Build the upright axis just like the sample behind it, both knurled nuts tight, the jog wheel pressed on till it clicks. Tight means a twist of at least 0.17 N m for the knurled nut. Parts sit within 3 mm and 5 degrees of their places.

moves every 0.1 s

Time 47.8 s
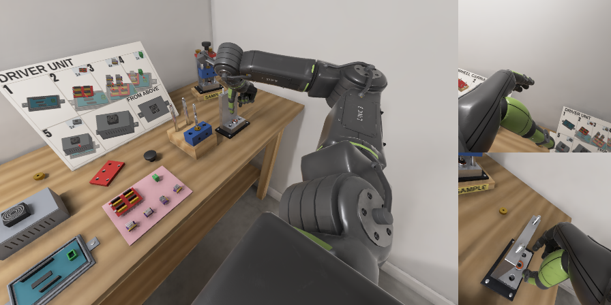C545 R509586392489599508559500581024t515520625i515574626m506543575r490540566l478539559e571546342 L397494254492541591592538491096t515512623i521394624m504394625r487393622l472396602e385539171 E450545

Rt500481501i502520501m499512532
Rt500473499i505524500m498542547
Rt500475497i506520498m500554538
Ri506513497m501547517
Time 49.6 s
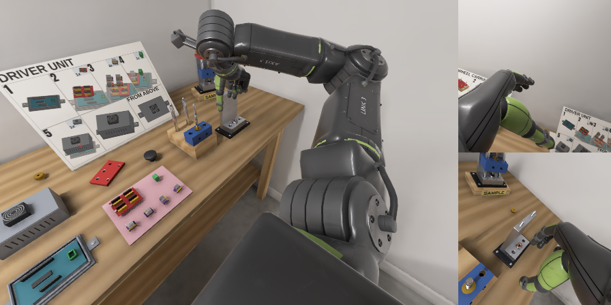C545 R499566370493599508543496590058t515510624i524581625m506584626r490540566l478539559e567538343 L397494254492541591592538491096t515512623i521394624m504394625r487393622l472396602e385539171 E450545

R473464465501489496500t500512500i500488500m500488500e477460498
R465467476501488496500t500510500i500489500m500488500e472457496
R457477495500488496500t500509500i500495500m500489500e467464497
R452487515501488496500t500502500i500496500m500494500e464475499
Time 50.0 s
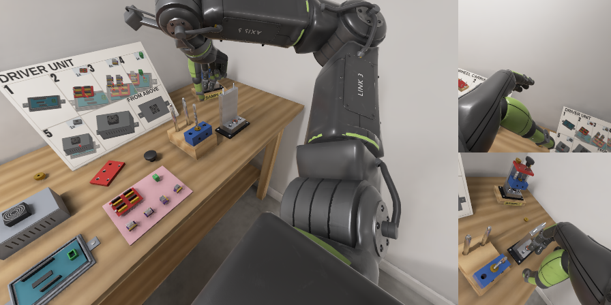C545 R483555364497600509526492596032t515523625i524570625m506570626r490540566l478539559e555521343 L397494254492541591592538491096t515512623i521394624m504394625r487393622l472396602e385539171 E450545

R453498528501489497500t500503500m500497500e464487502
R456506534501490498500t500502499m500498499
R462515537502490498500t501512498i499494499m500494498r500501498l501500499
R469521536503490498500t500504499i500498499m500498499r500501500l501500500
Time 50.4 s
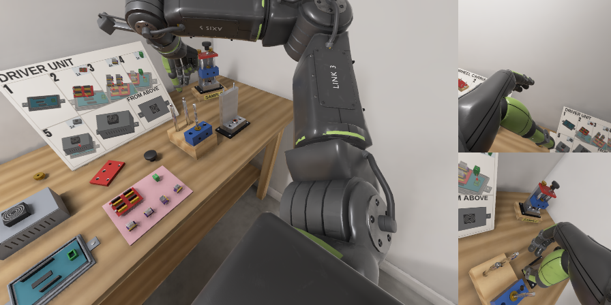C545 R466559378501599510511490599021t515529623i523565625m506565624r490540565l479540559e540518344 L397494254492541591592538491096t515512623i521394624m504394625r487393622l472396602e386539171 E450545

R483516523502494499500t501510498i500495499m500496499r500501498l500500498
Rt499496501i501503501m500503501r500500501l500499501
hold
Rm500504501
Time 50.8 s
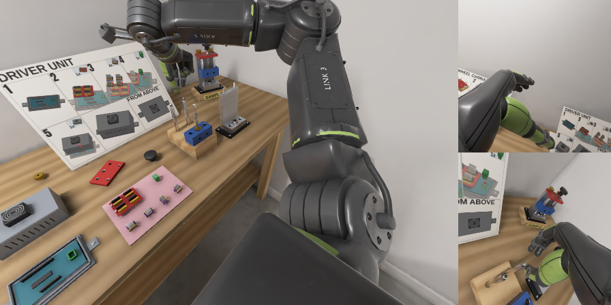C545 R463562382501599511508489599024t515528624i524567625m506567625r490540566l479539559e537520345 L398494254492541591592538491096t515512623i521394624m504394625r487393622l472396602e385539171 E450545

R501499500
hold
R502506501t500499500
R505517501
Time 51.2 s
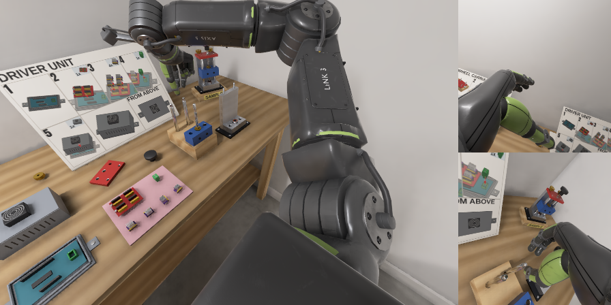C545 R463564383501599511508489599027t515526624i524568626m506568625r490540566l479539560e537520345 L397494254492541591592538491096t515512623i521394624m504394625r487393622l472396602e386539171 E450545

R506523501t500503500i500498500m500499500
R504521501t501508499i499495499m500497499r500500499l500501499
R502516500t501502500i500498500m500499500r500500501l500501500
R501515499t501507498i499495499m500496499r500500499l500501499
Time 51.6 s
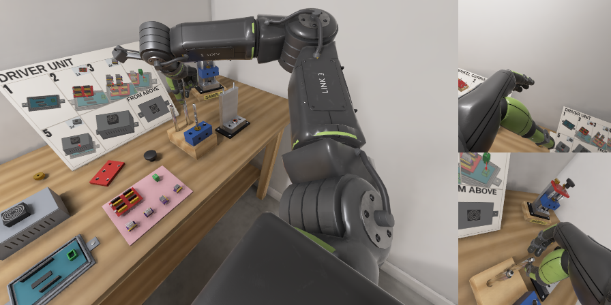C545 R464573383501599511508489599020t515531624i524564625m506566625r490540566l479539559e538524347 L397494254492541591592538491096t515512623i521394624m504394625r487393622l472396602e385539170 E450545

R501512499t500497501i500501501m500499501r500500501l500500501
R501507499i500501500
hold
hold
Rt500506500i500495500m500494500
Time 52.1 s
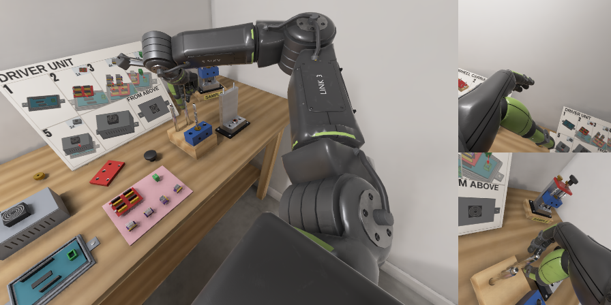C545 R464576383501599511508489599022t515529625i523565625m506565626r490540566l478539560e539525347 L398494254492541591592538491096t515512623i521394624m504394625r487393622l472396602e385539171 E450545

Ri500496500
Rt500506500i500495500m500494500
Rt500505500i500495500m500494500
Rt500505500i500495500m500494500
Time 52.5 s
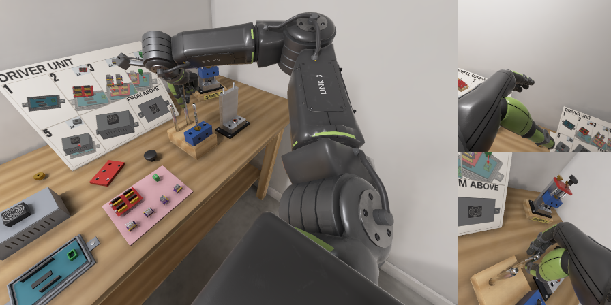C545 R464576383501599511508489599008t515535625i524559625m506558626r490540566l478539560e539525347 L397494254492541591592538491096t515512623i521394624m504394625r487393622l472396602e385539171 E450545

Ri500495500m500494500
Rt499502499i500498500m500498499
Rt500509497i499497499m500496497r500500499l501500499
Rt501516495i499495498m499494496r500500497l501500497
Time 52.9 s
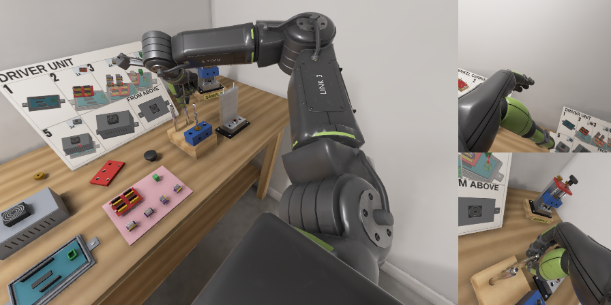C545 R464576383501599511508489599004t515537625i524556626m506555626r490540566l479539559e539525347 L397494254492541591592538491096t515512623i521394624m504394625r487393622l472396602e385539171 E450545

R501495499t502519493i498492497m499491496
R501490499r500500497l501500497
R500487499i498490496r500500497l500500497
R500486499t500511496i498491497m500495498r500500497
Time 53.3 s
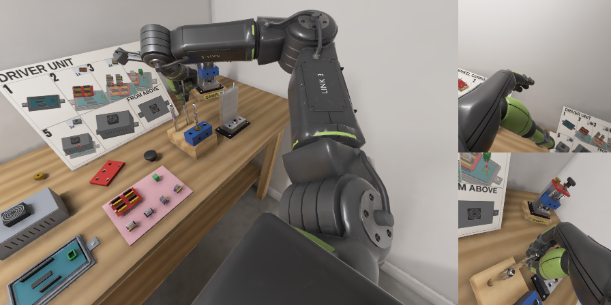C545 R464572383501599511508489599001t516539624i524557626m506553625r490540562l479539555e539525347 L398494254492541591592538491096t515512623i521394624m504394625r487393622l472396602e385539170 E450545

R501480499t500512496r500500497l500500498
R501474499t500514495i498490496r500500497l500501498
R501472499t501516494m500494497l500501498
R501474499t501517494i498489496r500501498l500501498
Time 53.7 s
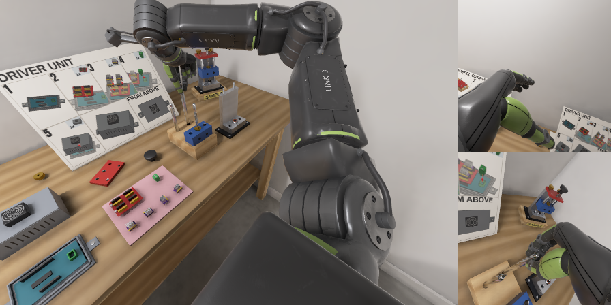C545 R464562383501599511508489599001t516539624i524556626m506553625r490540558l479540553e539522346 L398494254492541591592538491096t515512623i521394624m504394625r487393622l472396602e385539171 E450545

R501483499r500501498l500501498
hold
hold
Rr499501499l500501499
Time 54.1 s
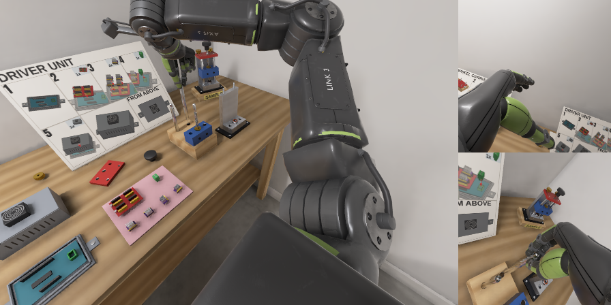C545 R464560383501599511508489599000t515540624i525557626m506552625r491541557l478541551e538520345 L397494254492541591592538491096t515512623i521394624m504394625r487393622l472396602e385539170 E450545

hold
Ri497488495m500496498r499502499
hold
R501498499
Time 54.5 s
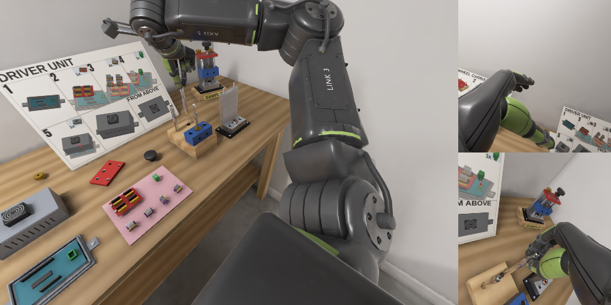C545 R464560383501599511508489599000t515540624i525556626m506551624r490543556l478542551e538520345 L398494254492541591592538491096t515512623i521394624m504394625r487393622l472396602e385539171 E450545

hold
hold
R508481495500501500500
R515465490500503500500i496488495m500498499
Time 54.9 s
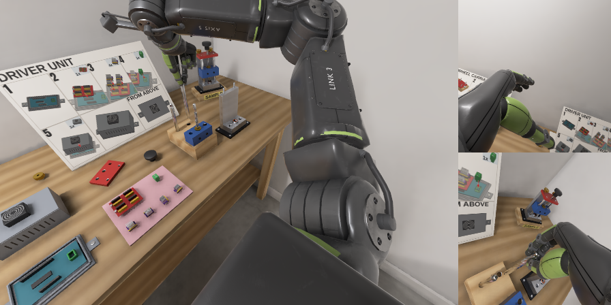C545 R467555382501599511509489599000t515540624i525556626m506551624r490543556l478542550e539520344 L398494254492541591592538491096t515512623i521394624m504394625r487393622l472396602e386539170 E450545

R524462487500504501500
R532471488500504500500
R540483490500504500500
R544493492500504500500t502515494i496486494
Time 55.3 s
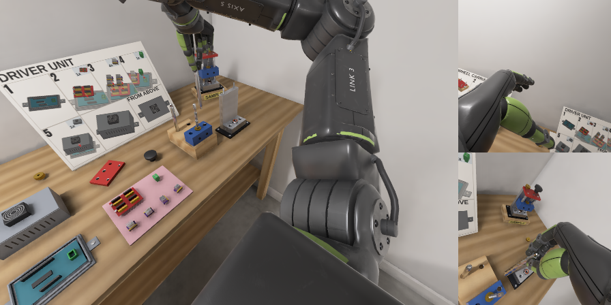C545 R481545378501599512515488598000t515540624i525557626m506551624r490543556l478542550e549518343 L398494254492541591592538491096t515512623i521394624m504394625r487393622l472396602e385539171 E450545

R544502498500505500500
R544507504499505499500t503515494i497487495
R541512511499504499500
R538516517500504499500e528524497
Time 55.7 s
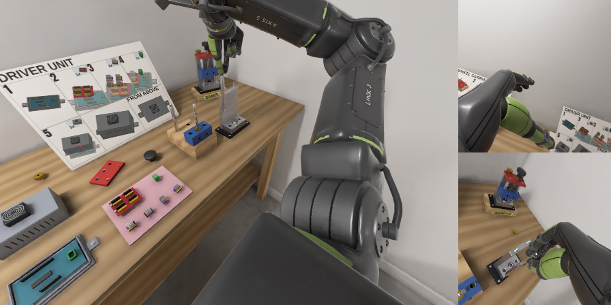C545 R498549380502599511521489597000t515540624i525557626m506551624r490543556l478542550e562527342 L397494254492541591592538491096t515512623i521394624m504394625r487393622l472396602e385539171 E450545

R534519522500504500500i496485494e524524497
R531519524500504500500
R530520526500504499500
R526520525500504499500i496486494m501499500
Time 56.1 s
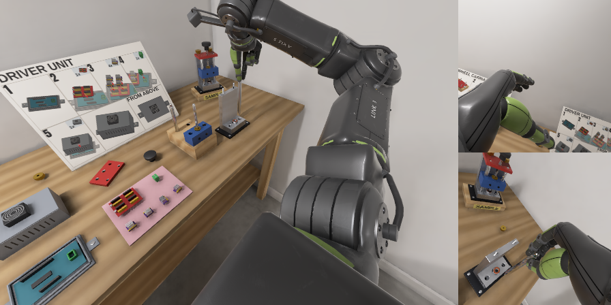C545 R512558391503599510527489596000t515540624i524557626m506551624r490543556l478542550e572538340 L397494254492541591592538491096t515512623i521394624m504394625r487393622l472396602e385539170 E450545

R516519522
R505517518501502500500
R497513512
R494508506
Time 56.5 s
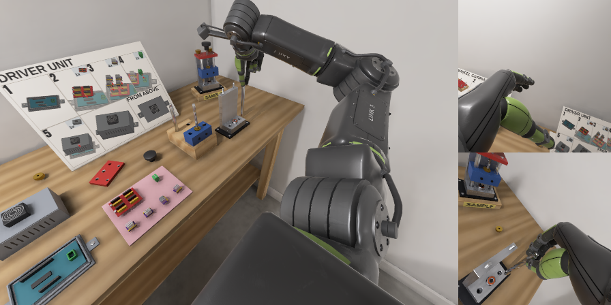C545 R514565398503599511529489595000t516540624i524558626m506550624r490543556l478542550e573542340 L397494254492541591592538491096t515512623i521394624m504394625r487393622l472396602e385539170 E450545

R495504502
R497502501t501515494i497486494m500501500
hold
hold
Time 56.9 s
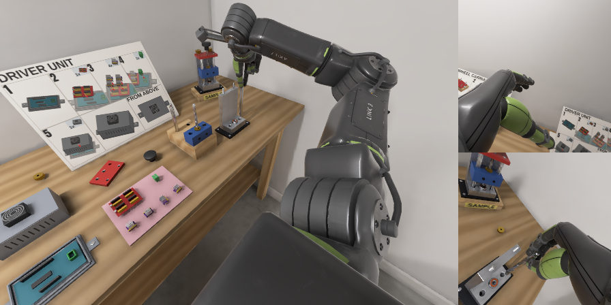C545 R513567399503599511529489595000t516541624i524558626m506551624r490543556l478542550e572542341 L397494254492541591592538491096t515512623i521394624m504394625r487393622l472396602e385539170 E450545

R500499498
hold
hold
R498498499
R496499499
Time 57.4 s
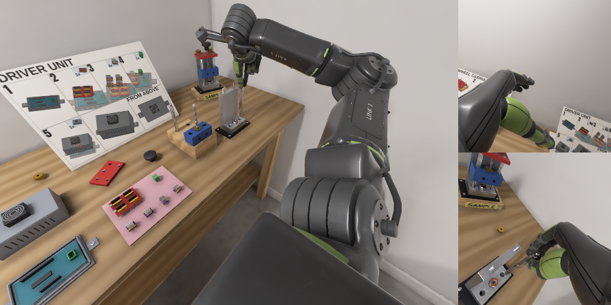C545 R513567399503599511529489595000t516541624i524558626m506551624r490543556l478542550e572541341 L397494254492541591592538491096t515512623i521394624m504394625r487393622l472396602e385539170 E450545

R496500499
R498501499
R500501499
hold
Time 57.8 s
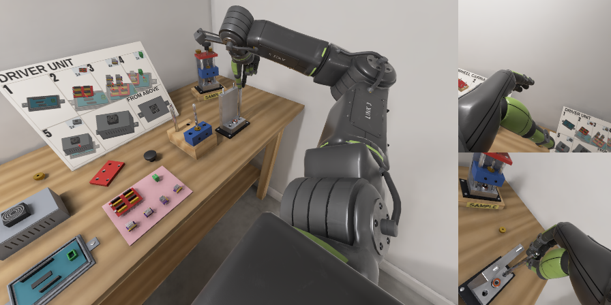C545 R512568399503599511529489595000t516541624i524558626m506551624r490543556l478542550e572541341 L397494254492541591592538491096t515512623i521394624m504394625r487393622l472396602e385539170 E450545

hold
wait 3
R499497499
hold
R499498498
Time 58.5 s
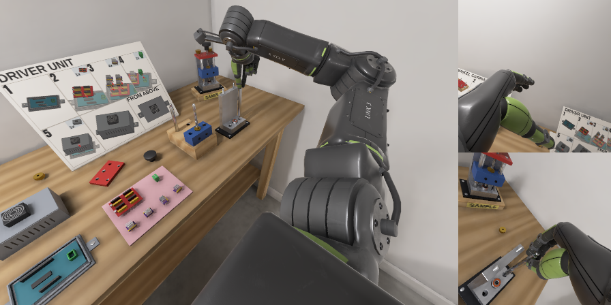C545 R512568399503599511529489595000t516541624i524558626m506551624r490543556l478542550e571541341 L397494254492541591592538491096t515512623i521394624m504394625r487393622l472396602e385539170 E450545

hold
hold
R500499499
R500500499
R501501499
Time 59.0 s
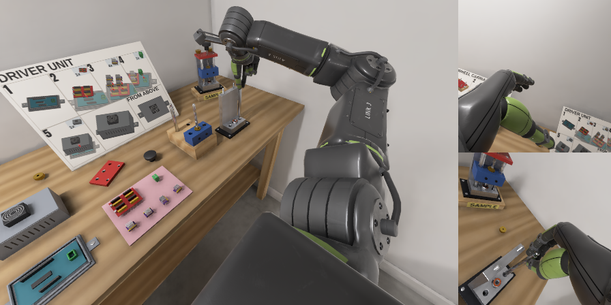C545 R511568399503599511529489595000t516541624i524558626m506551624r490543556l478542550e571541341 L397494254492541591592538491096t515512623i521394624m504394625r487393622l472396602e385539170 E450545

R501502499
R500503499
R500503499
R500504499
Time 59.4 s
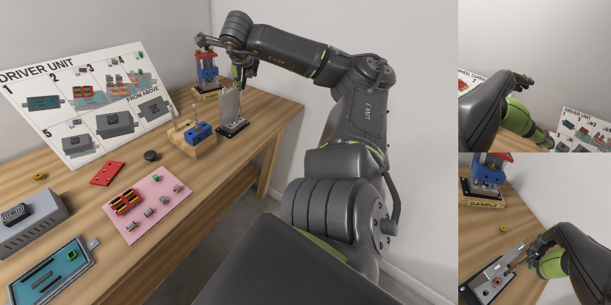C545 R512570399503599511529489595000t516541624i524558626m506551624r490543556l478542550e572542341 L397494254492541591592538491096t515512623i521394624m504394625r487393622l472396602e385539170 E450545

R500504499
R500504499
R500503499
R500503499
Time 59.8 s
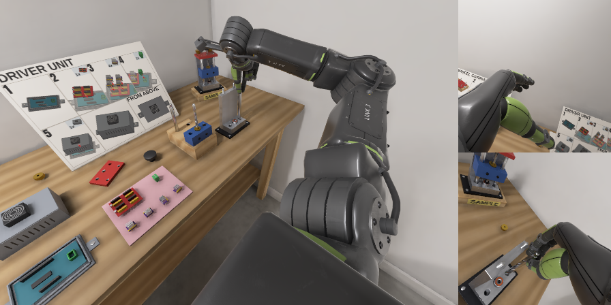C545 R512572399503599511529489595000t516541624i524558626m506551624r490543556l478542550e572543341 L397494254492541591592538491096t515512623i521394624m504394625r487393622l472396602e385539170 E450545

R500502499
R500501499t501513495
hold
hold
hold
